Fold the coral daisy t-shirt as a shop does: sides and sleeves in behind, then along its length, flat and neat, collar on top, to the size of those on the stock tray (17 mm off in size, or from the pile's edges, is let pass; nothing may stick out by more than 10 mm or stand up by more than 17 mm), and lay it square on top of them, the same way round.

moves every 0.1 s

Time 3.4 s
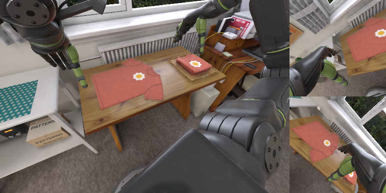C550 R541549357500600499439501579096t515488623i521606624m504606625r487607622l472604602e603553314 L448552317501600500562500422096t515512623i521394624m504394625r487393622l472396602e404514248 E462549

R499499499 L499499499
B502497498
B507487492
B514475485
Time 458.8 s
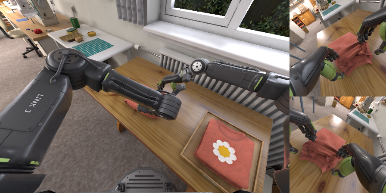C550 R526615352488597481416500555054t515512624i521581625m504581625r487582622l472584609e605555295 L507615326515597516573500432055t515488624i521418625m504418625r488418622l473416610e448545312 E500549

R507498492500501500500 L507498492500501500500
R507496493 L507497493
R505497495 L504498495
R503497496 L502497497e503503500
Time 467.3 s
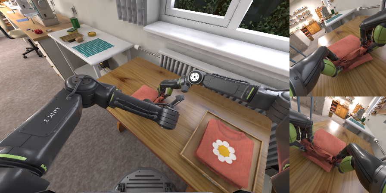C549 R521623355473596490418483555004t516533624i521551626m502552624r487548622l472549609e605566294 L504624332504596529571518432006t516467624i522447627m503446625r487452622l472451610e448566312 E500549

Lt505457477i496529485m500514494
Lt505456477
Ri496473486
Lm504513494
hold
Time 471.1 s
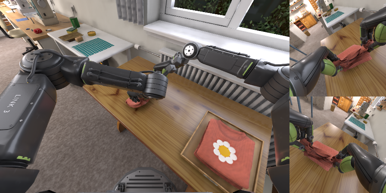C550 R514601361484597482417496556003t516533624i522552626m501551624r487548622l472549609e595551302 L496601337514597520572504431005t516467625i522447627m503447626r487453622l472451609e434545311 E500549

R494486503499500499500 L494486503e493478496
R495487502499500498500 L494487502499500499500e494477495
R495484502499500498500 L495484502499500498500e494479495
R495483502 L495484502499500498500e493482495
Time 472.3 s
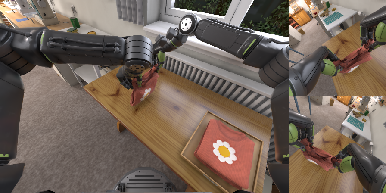C550 R509581361491597476420507560003t515533624i522552626m501551624r487548622l472549609e587538305 L490581339523597512568493427005t516467625i522447627m503447626r487453622l472451609e421529305 E500549

R498489494498504498500m503489495 L495489497498504498500
R499491493498503498500t506545476 L495491497498504498500
R499492493498504498500 L495492497498504498500
R499492492498504498500e500489497 L495492496498504498500
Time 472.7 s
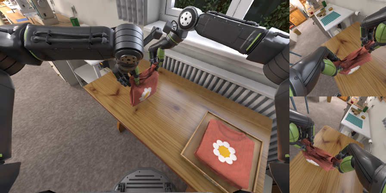C550 R508577359492596474424511564003t515533625i522552626m501551625r487548622l472549609e587535305 L488577338526596507564489424005t517467625i522447627m503448626r487453622l472451609e417528303 E500549

R500492491498504498500 L496492495498505498500
R500492489497505498500m504488494 L496492494498505498500
R501492489497506498500 L496493494497506498500
R502492488498506498500 L497493494497506498500
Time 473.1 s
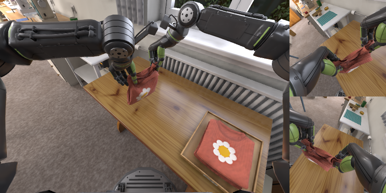C550 R509574355493595471430516569003t515533625i522552626m504552625r487548622l472549609e588530303 L486574336529596502557484419005t517467625i522447627m503448626r487453622l472451609e412528301 E500549

R502493487498506498500 L498493493498506498500
R502493487498506498500 L498493492498506498500
R503493486497506498500 L498493492498507498500
R503493485497506499500 L498494492498507498500
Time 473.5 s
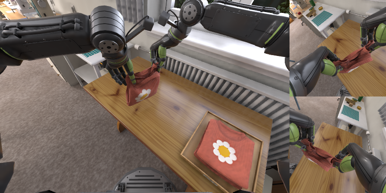C550 R510571349493595469437520575003t515533625i522551626m505552625r487548622l472549609e591527300 L486571333532595496549480415005t517467625i522447627m503448626r487453622l472451609e408528299 E500549

R503494484498506499500 L499495491497507499500
R504495484498507499500 L500495491497507499500
R505495483497507499500e507490491 L500496491498507499500e494498496
R505495483497507498500 L500496491498507499500
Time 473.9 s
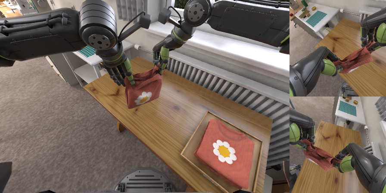C550 R512570342491594466446524581003t515533625i522551626m505552625r487548622l472549609e594523296 L486570329533594489539476411005t517467625i522447627m503448626r487453622l472451609e405528297 E500549

R504495482498507498500 L501495490498508499500
R504496482498508499500 L501496490498508499500
R505496482498508500500 L502497490498508499500
R505496481498507499500 L502497490498508499500
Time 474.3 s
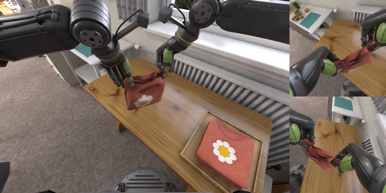C550 R514568335488593465456527586003t514533625i522551626m505552625r487548622l472549609e598520292 L486568325533593483528473408004t518467625i522447627m503449626r487453622l472451609e403529297 E500549

R505497481498507499500i496473486 L502497490498507499500
R505497482498507499500 L502497490498507499500
R505497482498507500500 L502498490498507500500
R505498482498507500500e507494489 L503498490498507500500
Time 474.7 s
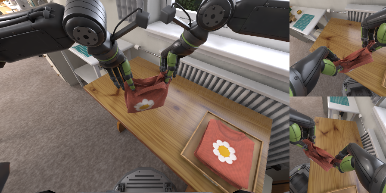C550 R516567327485592464466529589003t514533625i522551626m505552625r487548622l472549609e602518288 L487567321531592477518470406004t518467625i522447627m503449626r487453622l472451609e402530296 E500549

R505498483498507499500 L503498490498507499500
R504498483498506499500 L503498490498507499500e500506502
R504498484498506500500 L503499492498507500500e501505503
R504499485498506500500 L503499492499506500500e502503502
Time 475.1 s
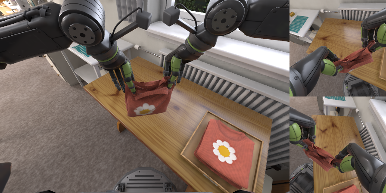C550 R518567321483591463474532591003t513533625i522551626m505552625r487548622l472549609e605516284 L489567317530591472509468406004t519467625i522447627m504449626r487453622l472451609e402531297 E500549

R504499485499505500500 L503499492499506500500
R504499486499505500500 L503499492499505500500
R503498488499504500500 L503499493499504500500
R502499489499504500500 L502499494499504500500
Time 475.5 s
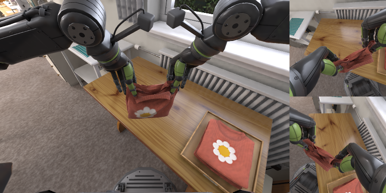C550 R520567315479591464483533593003t513533625i522551626m505552625r487548622l472549609e607515281 L490567314527591468501467406004t519467625i522447627m504449626r487453622l472451609e403532298 E500549

hold
L500499498
R500499499
hold
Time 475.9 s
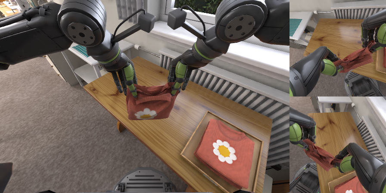C550 R521567313479591464485534593003t513533625i522551626m505552625r487548622l472549609e608515280 L490567313526591467499466406004t519467625i522447627m504449626r487453622l472451609e403532298 E500549

hold
hold
hold
hold
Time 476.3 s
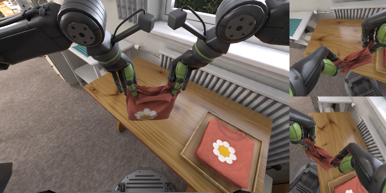C550 R521567313479591464485534593003t513533625i522551626m505552625r487548622l472549609e608515280 L490567313526591467499466406004t519467625i522447627m504449626r487453622l472451609e403532298 E500549

hold
hold
hold
hold
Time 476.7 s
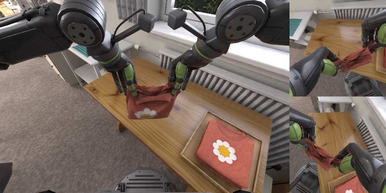C550 R521567313479591464485534593003t513533625i522551626m505552625r487548622l472549609e608515280 L490567313526591467499466406004t519467625i522447627m504449626r487453622l472451609e403532298 E500549

hold
hold
hold
B500500499
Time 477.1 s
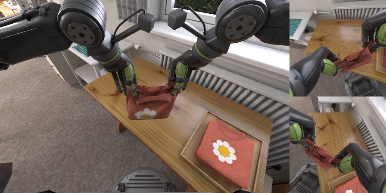C550 R521567313479591464485534593003t513533625i522551626m505552625r487548622l472549609e608515280 L490567313526591467499466406004t519467625i522447627m504449626r487453622l472451609e403532298 E500549

B499500493
B497499483
B496498471
L500498498500501500500 B494497460
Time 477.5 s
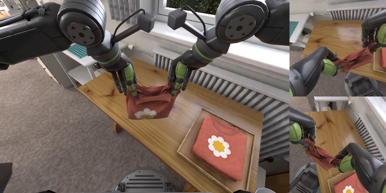C550 R521567313479591464485534593003t513533625i522551626m505552625r487548622l472549609e607515282 L490567313526591467498466406004t519467625i522447627m504449626r487453622l472451609e402532296 E500549

B492497450
B491496442
B491496434
B490496429
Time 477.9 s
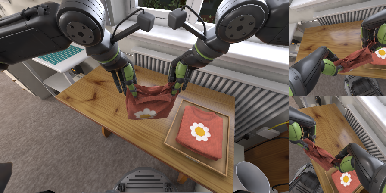C550 R521567313479591464484534593003t512533625i522551626m505552626r487549622l472549609e606515283 L490567313526591467498466406004t520467625i522447627m504450625r487453622l472451609e400532295 E500549

B488496424
B488496423
Rt509545476r501498499 L500499498 B489496423
B489495425
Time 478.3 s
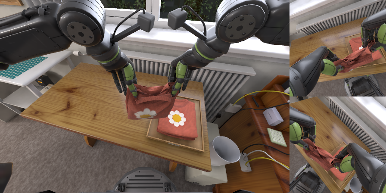C550 R521567313479591464484534593003t511533624i522551626m505553626r487549622l472549609e606515284 L490567313526591467498466406003t521467625i522446627m504450625r487453622l472451609e400532295 E500549

Lt501455475 B489496429
B490496434
B491496441
B492497449
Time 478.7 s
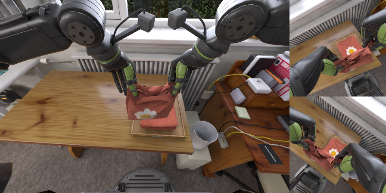C550 R521567313479591464484534593003t511533624i521551626m505553626r487549622l472549609e607515283 L490567313526591467498466406003t521467625i522446627m504451625r487453622l472451609e401532296 E500549

B494498459
B496498470
B497499481
B499500492
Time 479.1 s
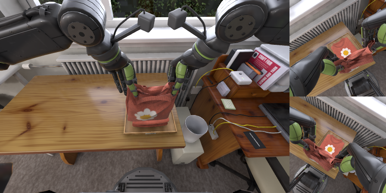C550 R521567313478591464484534593003t510533624i521550626m505553626r487549622l472549609e608515280 L490567313526591467498466406003t522467625i522446627m504451625r487453622l472451609e403532298 E500549

Li496530485
hold
hold
hold
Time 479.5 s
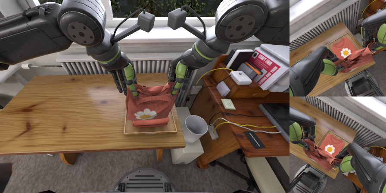C550 R521567313479591463484534593003t510534624i521550626m505553626r487549623l472549609e608515280 L490567313526591467498466406003t522467625i521447626m504451625r487453622l472451609e403532297 E500549

hold
hold
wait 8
R500500498 L500500498
R501501497 L501501497
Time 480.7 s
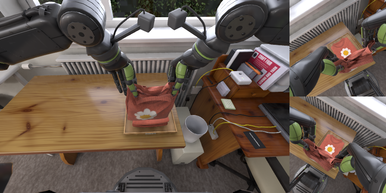C550 R521567313479591464484534593003t510533624i521550626m505553626r487549623l472549609e608515280 L490567313526591467498466406003t522467625i521447626m504451625r487453622l472451609e403532298 E500549

R502502496 L502502496
R503502496 L503502495500499500500
R503502496500499500500 L503502495
R503502497 L502502496
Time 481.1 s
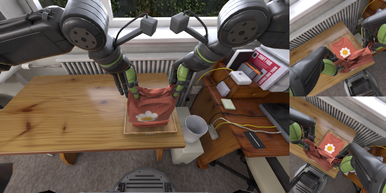C550 R522568312479591463484534593003t510533624i521550626m505553626r487549623l472549609e609516279 L492568311526591467499466406003t522467625i521447626m504451625r487453622l472451609e404532298 E500549

R502503497499500500500 L502503497
R502504497 L502504497499500500500
R503504497 L503504497
R503504498500499500500 L503504497499499500500
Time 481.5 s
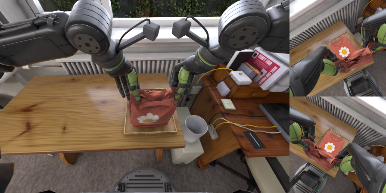C550 R523570311479590462484535592003t510533624i521550626m505553626r487549623l472549609e611517279 L493570310526590466499465406003t522467625i521447626m504451625r487453622l472451609e405533299 E500549

R503505498499499499500 L502505497
R503505498 L502506498
R502505499499500500500 L501506499499500500500
R501506500 L501506499
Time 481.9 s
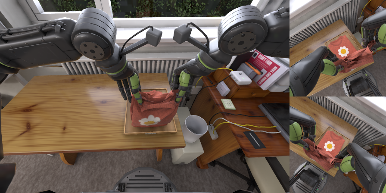C550 R524573310480590461483536592003t510533624i521550626m505553626r487549623l472549609e611519279 L494573310527590465500464407003t522467625i521447626m504451625r487453622l472451609e406534300 E500549

R501506500499500500500 L501506499499500499500
R500506500498500500500 L500506499498500499500
R499507503498500500500 L499506502498500500500
R499507506498500499500 L499507506497500500500
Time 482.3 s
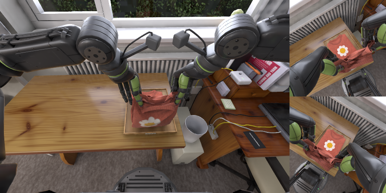C550 R525576311480589459483538591003t510533624i521550626m505553626r487549623l472549609e611521280 L494576310527589463500462408003t522467625i521447626m504451625r487453622l472451609e405536300 E500549

R500507509497500499500 L499508509497500500500
R499508512496500500500 L498508512496500500500
R499508513496500500500 L498508514495500499500
R499508514495500500500 L499508515495500499500
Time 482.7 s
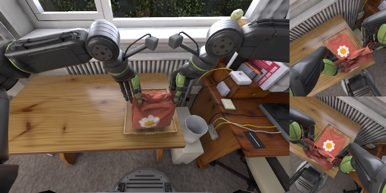C550 R524580316480586454483543588003t510533624i521550626m505553626r487549622l472549609e609522284 L494580315528586457499456410003t522467625i521447626m504451625r487453622l472451609e405540301 E500549

R499508515495500499500e491502511 L499508515496500500500
R499509515496500499500e490502511 L499508514496500500500
R499509514496500500500e492504510 L498509513496500499500
R499508513496500500500 L498509512496500499500
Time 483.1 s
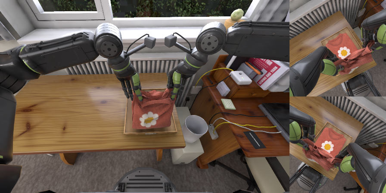C550 R524584323481583447483550585003t510533624i521550626m505553626r487549622l472549609e605524289 L493584322528583452499450413003t522467625i521447626m504451625r487453622l472451609e407543302 E500549

R499508511497500500500 L499508511496500500500
R500509510497500499500 L499509509496500500500
R500508509497501499500 L499509508497500500500
R499508509497501500500 L499508508497500500500
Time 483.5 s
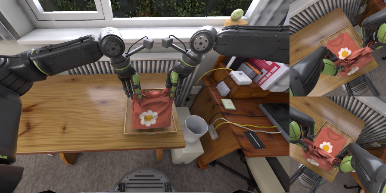C550 R524588327482580443484555582003t510533624i521550626m505553626r487549622l472549609e602526293 L493588326528580447499445416003t521467625i521447626m504451625r487453622l472451609e408547303 E500549

R499508508497500500500 L499508508497500499500
R499508508497500500500 L499507508497500499500
R499507508498500500500 L499507507498500500500
R499506507498500500500 L499507507498500500500
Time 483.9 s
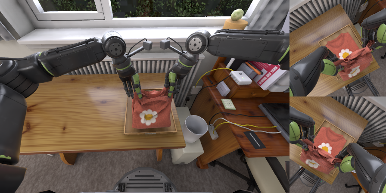C550 R523592331481577439484558580003t510533624i521550626m505553626r487549622l472549609e599529296 L493592330529578444499442419003t521467625i521447626m504451625r487453622l472451609e410549304 E500549

R499506506498500499500 L499506506498500500500
R499506505498500499500 L499506505498500500500
R499506505498500500500 L498506505498500500500
R499505504498500500500 L499505504498500499500
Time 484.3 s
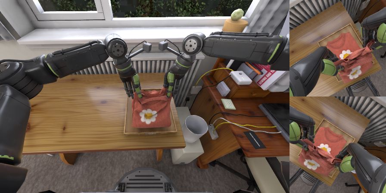C550 R523595334482575437484561578003t510533624i521550626m505553626r487549622l472549609e597531298 L492595333529576441499439421003t521467625i521447626m504451625r487453622l472451609e411551305 E500549

R500504503 L499504504498500499500
R500503503499500500500 L499503503
hold
hold
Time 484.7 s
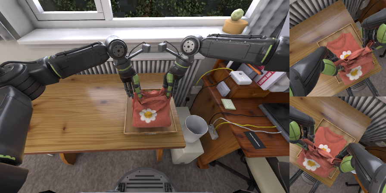C550 R523597335482574435484563576003t510533624i521550626m505552626r487549622l472549609e595533299 L492596335529574440498438422003t521467625i521447626m504451625r487453622l472451609e411552305 E500549

hold
hold
R500499500
R501499500
hold
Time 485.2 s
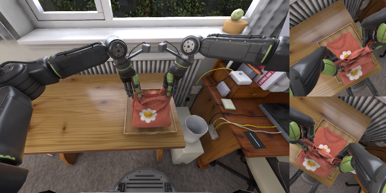C550 R523596336482574435484563576003t510533624i521550626m505552626r487549622l472549609e595533299 L492596335529574440498438422003t521467625i521447626m504451625r487453622l472451609e411552305 E500549

hold
hold
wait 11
R500500500499500500500 L500501501499500500500
R499502502 L499503503498500500500
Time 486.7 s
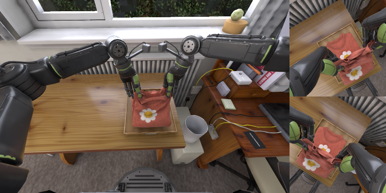C550 R523597336482574435484563576003t510533624i521550626m505552626r487549622l472549609e595533300 L492597335529574439498437422003t521467625i521447626m504451625r487453622l472451609e412553305 E500549

R499503504498500500500 L499504504497500500500
R499504505497500499500 L499504504497500500500
R499505505497500499500 L499505505497500500500
R499506506497500500500 L499506505497500500500e505501502
